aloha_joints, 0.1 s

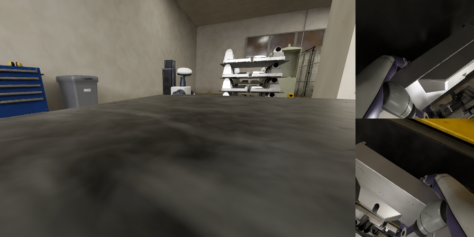R joints 15 16 -19 86 -114 54 -63, 596 -53 242, 44 89 11, 13 5 -99, 96, tips 16 -6 125, 21 115 120, 5 111 124, -12 109 121, -29 110 99. L joints 30 23 -17 58 89 -74 85, 623 150 237, 15 -98 13, -14 11 98, 96, tips 15 12 123, 21 -107 123, 4 -106 126, -12 -107 121, -25 -93 106. Torso joints 126. Base. Camera 610 -1714 767, -33 91 -24, 94 34 0
[0.531, 0.397, -0.304, 1.020, 1.558, -1.291, 1.482, 1.00, 0.015, 0.012, 0.123, 0.021, -0.107, 0.123, 0.004, -0.106, 0.126, -0.012, -0.107, 0.121, -0.025, -0.093, 0.106, 0.264, 0.284, -0.333, 1.506, -1.991, 0.949, -1.095, 1.00, 0.016, -0.006, 0.125, 0.021, 0.115, 0.120, 0.005, 0.111, 0.124, -0.012, 0.109, 0.121, -0.029, 0.110, 0.099, 0.126, 0.000, 0.000, 0.000]

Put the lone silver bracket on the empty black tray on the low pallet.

[0.554, 0.400, -0.343, 1.032, 1.504, -1.277, 1.554, 0.94, 0.015, 0.012, 0.123, 0.021, -0.090, 0.128, 0.004, -0.106, 0.126, -0.012, -0.107, 0.121, -0.024, -0.089, 0.108, 0.305, 0.278, -0.362, 1.491, -2.048, 0.983, -1.003, 0.95, 0.015, -0.012, 0.123, 0.021, 0.098, 0.126, 0.004, 0.107, 0.125, -0.013, 0.108, 0.121, -0.028, 0.102, 0.104, 0.128, 0.000, 0.000, 0.000]
